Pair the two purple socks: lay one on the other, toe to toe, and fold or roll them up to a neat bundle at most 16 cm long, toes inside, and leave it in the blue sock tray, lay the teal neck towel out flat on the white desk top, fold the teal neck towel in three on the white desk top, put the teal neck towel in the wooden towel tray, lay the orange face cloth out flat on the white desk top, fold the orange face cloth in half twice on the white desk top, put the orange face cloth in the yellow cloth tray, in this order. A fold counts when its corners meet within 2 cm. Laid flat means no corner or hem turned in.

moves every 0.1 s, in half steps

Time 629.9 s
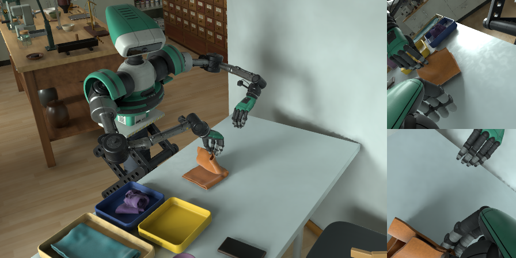C528 R506744646500600500571500571000t517543623i524556626m504555625r487549622l473551609e413704595 L543741705491599490570514570044t515482624i521424625m504424625r487423622l472421609e516691788

hold
hold
R500500500
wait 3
R509500509496500503500
R517500519494500504500
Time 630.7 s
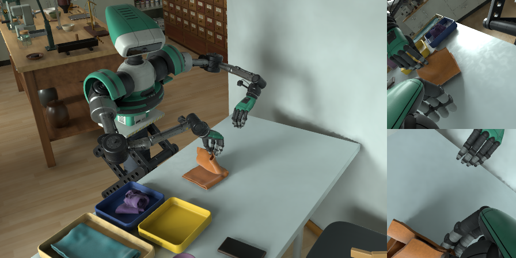C528 R506744646500600500571500571000t517543623i524556626m504555625r487549622l473551609e414704595 L543741705491599490570514570044t515482624i521424625m504424625r487423622l472421609e516691788

R521500526493498505500
R519502525495498506500
R521502521495500506500
R521502521494500504500
R519504520494500504500
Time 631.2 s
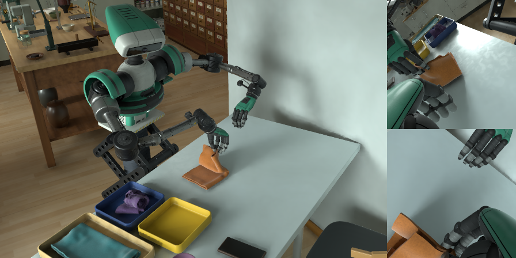C528 R511744651495600495570507571000t517543623i524556626m504554625r487549622l473551609e424704599 L543741705491599490570514570044t515482624i521424625m504424625r487423622l472421609e516691789

R516504521496500505500
R516504521496500505500
R517506519496500505500
R517512519496500503500
R517516519496500503500
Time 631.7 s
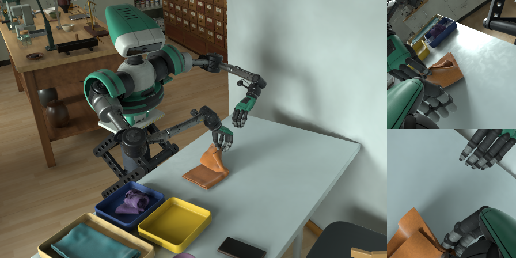C528 R515746656491599491570513571000t517543623i524556626m504554625r487549622l473551609e431703604 L543741705491599490570514570044t515482624i521424625m504424625r487423622l472421609e516691789

R515518519496500503500
R516516517496500503500
R516518517496500503500e523496516
R516518517496500503500
R515520514496500503500
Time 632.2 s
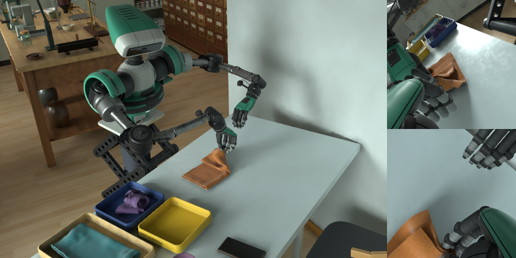C528 R520751661488599488569517570000t517543623i524556626m504554625r487549622l473551609e437703608 L543741705491599490570514570044t515482624i521424625m504424625r487423622l472421609e516691789

R513520515496500503500
R514520513496500503500
R513520515496500503500
R512522512496500503500
R510522512496500503500m500493497
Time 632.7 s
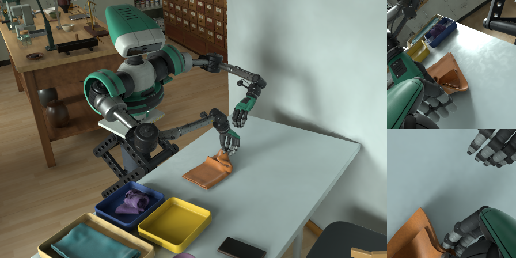C528 R523756664485598485569521570000t517543623i524556626m504554625r487549622l473551609e441704613 L543741705491599490570514570044t515482624i521424625m504424625r487423622l472421609e516691789

R507512508
R503504504
Rr500499500
Ri496483493
hold
R502500501t502523489
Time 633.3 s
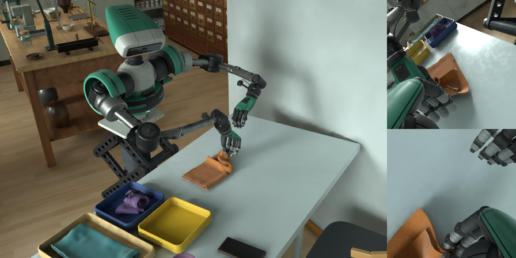C528 R524758665485598484568522569000t516543623i523556626m504554625r487549622l473551609e442704615 L543741705491599490570514570044t515482624i521424625m504424625r487423622l472421609e516691789

R505504503m501493497
R509506504499500502500t502521490i498484493m501494497r500501500
R509506504t501511496i499490496m501497499r500504500l499503500
R507504503t500497500i499499498m500503500r500508500l498508500
R506504505t499492501i500502499m500505500l500508500
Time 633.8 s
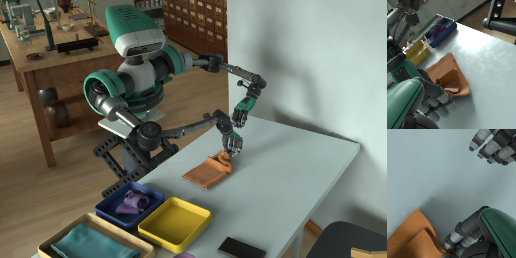C528 R526759666484597484568523569000t516543623i522557626m504554625r487552622l472554609e444704617 L543741705491599490570514570044t515482624i521424625m504424625r487423622l472421609e516691789

R506504505t499490502i499503499m500507501r500508499l500507500
R506502505501502498500t499489502i500504500m500507501r500507500l500506500
R505502504i500505500m500506501r500507500l500506500
R504500506503500499500t500494500i500505500m500505500r500507500l500507500
R505500504504500497500t500497499
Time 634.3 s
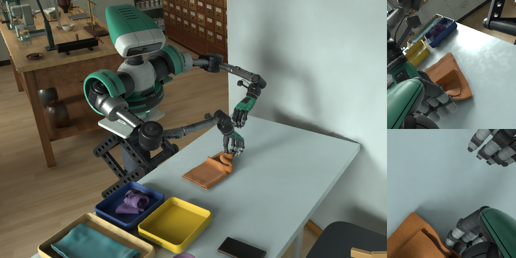C528 R527760667484598485569522569019t515530625i521563625m504564626r487563622l472565609e445705618 L543741705491599490570514570044t515482624i521424625m504424625r487423622l472421609e516691789

Rt500496499i500505500m500504499r500506500l500506500
R502496501504500495500m500503500r500503500l500503500
R500492500505500494500t500495500i500505500m500505500r500505500l500505500
R496486498508500493500t500496500i500504500m500504500r500504500l500504500
R495480496509500491500t500496500i500504500m500504500r500504500l500504500
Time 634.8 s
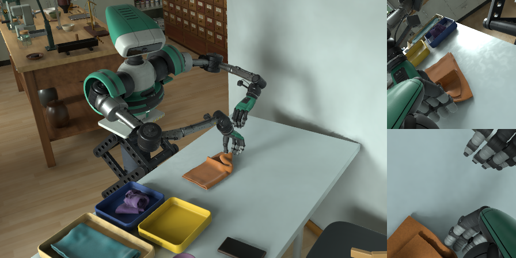C528 R528759667489599489570516570031t515524624i521570625m504570625r487570621l472572609e443706617 L543741705491599490570514570044t515482624i521424625m504424625r487423622l472421609e516691789

R495474496510500489500t500496500i500504500m500504500r500503500l500504500
R493470492510500489500r500502500
R490466493512500490500t500497500r500502500
R487462489512500488500m500501500
R486458489512500488500i500501500l500501500
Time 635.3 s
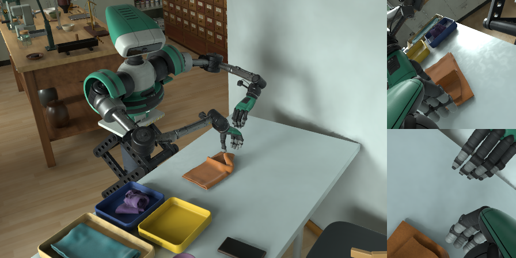C528 R526751666498600498571503571039t515520624i521574625m504574625r487574622l472576609e437707611 L543741705491599490570514570044t515482624i521424625m504424625r487423622l472421609e516691789

R484454488512500488500r500501500
R486462491511500492500e474494476
R492480494
hold
R500500500500500500500
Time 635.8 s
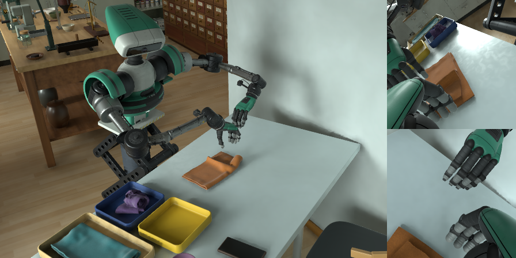C528 R524744664504600505571494571040t515519624i521574625m504574625r487575622l473577609e432706606 L543741705491599490570514570044t515482624i521424625m504424625r487423622l472421609e516691788

hold
hold
R486496478m500501500 L491502482504500495500t500499500i500501500r500501500l500501500
R473494456t500499500i500501500r500501500l500501500 L483508465509500491500t500498500i500502500m500502500r500502500l500502500
R464492440503500499500m500501500 L475512455512502488500t500495500i500503500m500501500
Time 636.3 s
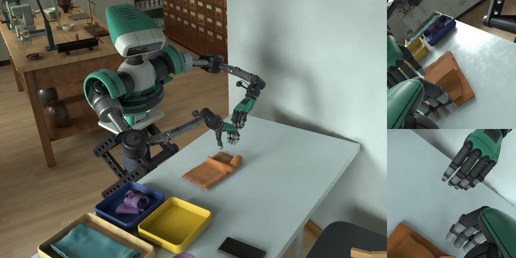C528 R521743660505600504571493571040t515519624i521575625m504575625r487575622l473577609e428706604 L542742702493600493570510571043t515482624i521424625m504424625r487424622l472422609e517692787

R466494441i500501500m500501500r500501500l500501500 L475512455512502488500t500498500m500502500r500502500
R469494445t500499500l500501500 L474512456512500488500t500496500i500502500l500502500
R471498450t501499500i500501500m500501500r500501500l500501500 L476512457510500489500t500492498i500505499m500503499r500502500l500502500
R474498454 L476514457510500489500t499500500i500501500m500501500
R474500456t500498500i500501500m500501500r500501500l500501500 L476516457510500489500t500497500i500503500m500502500r500502500l500502500
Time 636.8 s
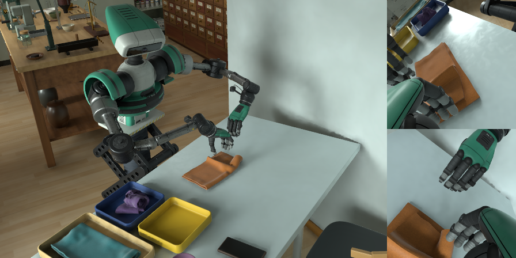C528 R514743647505600506571492570043t515518624i521576625m504576625r487576622l473578609e418706598 L536746692503600503571496571031t515474623i521430625m504427625r488427622l472425609e519697779

R479500456499498502500 L474516456510500489500t500503501i500499500e513512464
R483502458498500504500i500501500m500501500r500501500l500501500 L475516455510500489500t500499500i500501500r500502500l500502500
R485502462496500505500l500501500 L474518452511500487500t500494499i500504500m500502500
R486504464496500505500t500499500i500501500m500501500r500502500l500501500 L471524450512500488500t500500501i500501500m500502500r500502500l500502500
R488504465496500505500i500501500r500501500l500501500 L472524453510500489500t500498500i500501500m500501500
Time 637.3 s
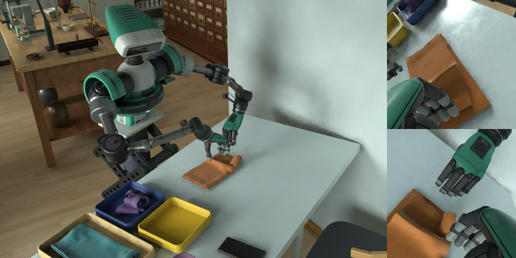C528 R509743637503600504570495571046t515516624i521577625m504577625r487578621l473580609e412704595 L530751680512598513570482569027t515473624i521432625m504429625r488429622l472427609e522701769

R491506469496500505500i500501500m500501500r500501500l500501500 L474522461509500491500t500503500i500499500m500502500
R493506474496500505500i500501500 L481522471506500492500t500502500m500501500
R495506482t500499500i500501500m500501500r500501500l500501500 L486522478504500495500t500502500
R497504488 L492522489
R497504492i500501500m500501500l500501500 L497520496
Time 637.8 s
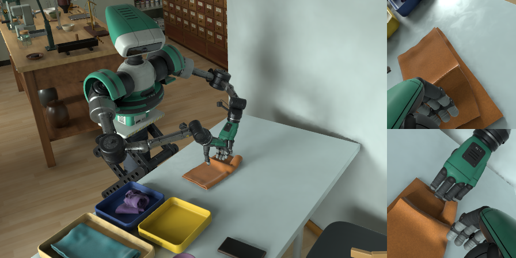C528 R507745631500600501570499571047t515516624i521578625m504578625r487579621l473581609e411704594 L526756673517597518569475568030t515476624i521431625m504430625r488430622l472428609e523705760

R498504495 L499522502
R497504496t500499500r500501500 L499522502
R499504497 L500522500
L500518500
L500512500
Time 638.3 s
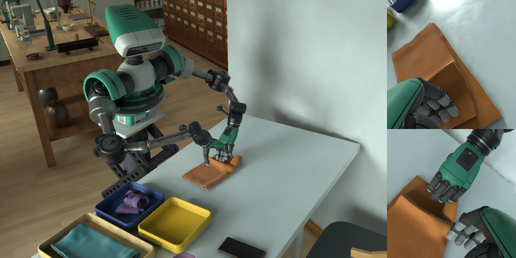C528 R507746630500600501571499571049t515515624i521579625m504579625r487580621l473581609e410704594 L526762673517597518569475568030t515476624i521431625m504430625r488430622l472428609e522707760

R498500499
hold
hold
hold
L500502500501500498500
L499504502
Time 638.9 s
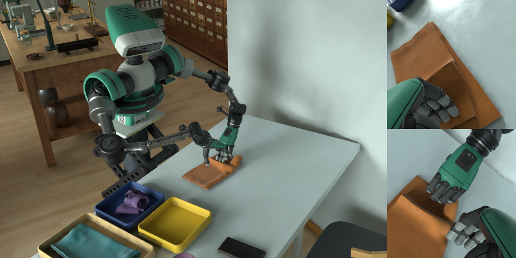C528 R507746630500600501570499571049t515515624i521579625m504579625r487580621l473581609e410704594 L526763673518597518568475568030t515476624i521431625m504430625r488430622l472428609e522707760

L497504501499500497500
L499504502
L500504500
hold
L499502502
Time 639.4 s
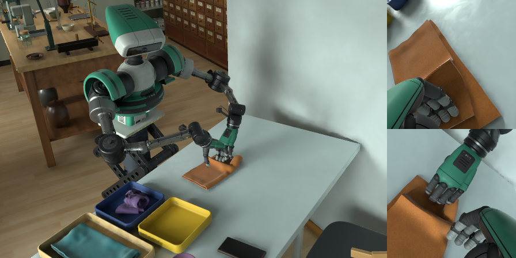C528 R507746630500600501570499571049t515515624i521579625m504579625r487580621l473581609e410704594 L526764673519597518568474568030t515476624i521431625m504431625r488430622l472428609e522707761

L496502503
hold
L496500503
L497500505
L497500507
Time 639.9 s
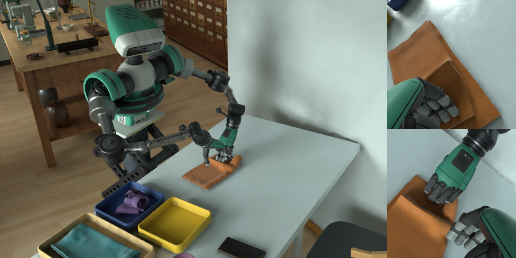C528 R507746630500600501570499571049t515515624i521579625m504579625r487580621l473581609e410704594 L526764674519597518568474568030t515476624i521431625m504431625r488430622l472428609e522707761

L497500507i500499500
L495502506
L497502507
L497502507i500499501m500500501
L497500507
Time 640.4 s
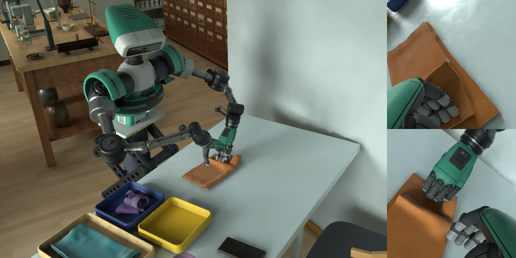C528 R507746630500600501570499571049t515515624i521579625m504579625r487580621l473581609e410704594 L525764676519597518568474568030t515476624i521431625m504431625r488430622l472428609e521707763

L496500509
hold
hold
hold
L499498502498500504500t500499500i501500500r500501500l500501500
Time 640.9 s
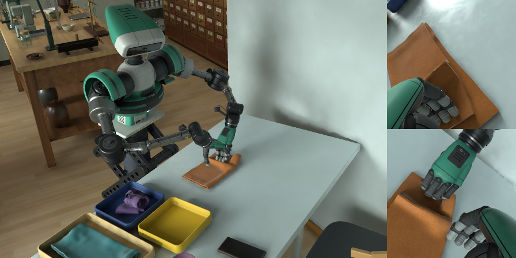C528 R507746630500600501570499571049t515515624i521579625m504579625r487580621l473581609e410704594 L524764677519597518568474568030t515476624i521431626m504431626r488430622l472428609e521707764

L501494503494500508500i500501500
L501492503489500513500m500500499
L501494503487500514500
L498496504487500514500
L496498503487498514500t500501500i500499499r500499500l500499500
